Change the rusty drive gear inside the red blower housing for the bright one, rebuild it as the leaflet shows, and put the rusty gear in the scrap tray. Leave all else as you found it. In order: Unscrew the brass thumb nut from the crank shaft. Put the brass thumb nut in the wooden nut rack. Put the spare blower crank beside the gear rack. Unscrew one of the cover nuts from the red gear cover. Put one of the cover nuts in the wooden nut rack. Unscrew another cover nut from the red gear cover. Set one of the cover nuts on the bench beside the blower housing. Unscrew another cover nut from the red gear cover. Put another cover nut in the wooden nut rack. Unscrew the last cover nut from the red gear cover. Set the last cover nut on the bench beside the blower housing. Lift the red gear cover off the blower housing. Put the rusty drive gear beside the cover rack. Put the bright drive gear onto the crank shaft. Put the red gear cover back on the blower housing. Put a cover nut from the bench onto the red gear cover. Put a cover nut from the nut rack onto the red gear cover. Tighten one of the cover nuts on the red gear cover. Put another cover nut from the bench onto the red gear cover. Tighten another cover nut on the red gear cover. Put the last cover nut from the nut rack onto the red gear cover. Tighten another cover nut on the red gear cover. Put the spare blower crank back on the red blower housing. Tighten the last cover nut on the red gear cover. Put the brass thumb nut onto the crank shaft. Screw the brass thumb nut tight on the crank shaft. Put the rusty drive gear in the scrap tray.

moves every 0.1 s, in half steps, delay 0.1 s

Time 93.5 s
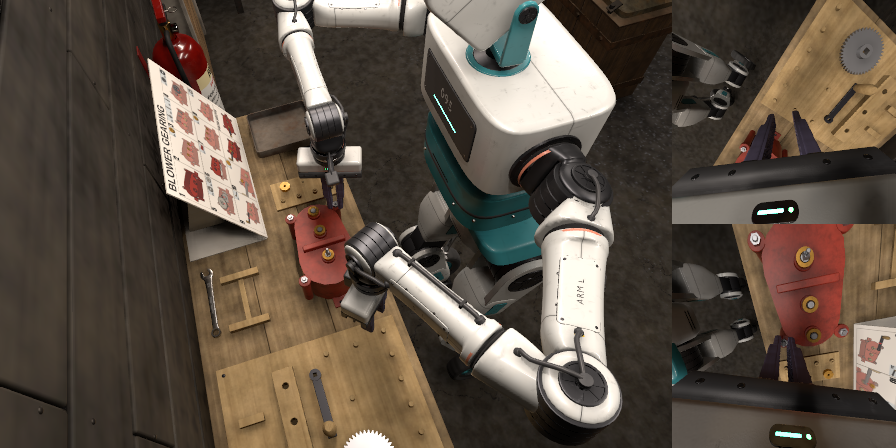C558 R482733406500600500400500498012e466657479 L501722333500600500451500413032e555649281

hold
hold
R500500500500500500514
R500500500500500500509
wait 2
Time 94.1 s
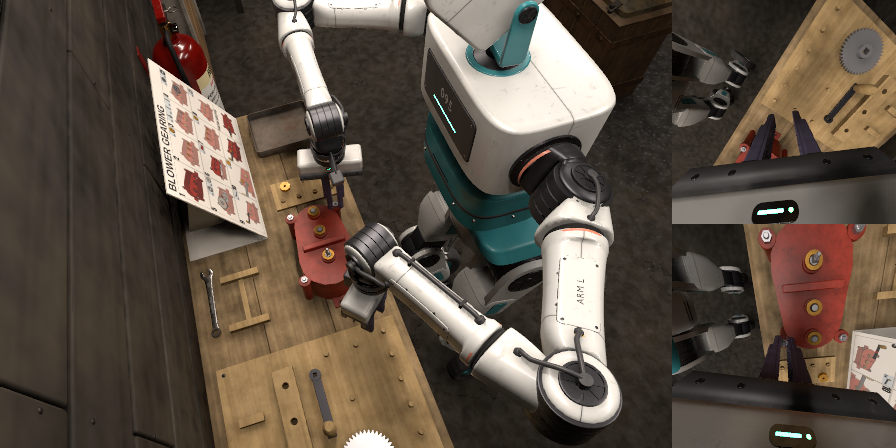C558 R482733406500600500400500493014e466657479 L501721333500600500451500413032e555649281

hold
hold
R500500500500508500500
R500500500500550500500
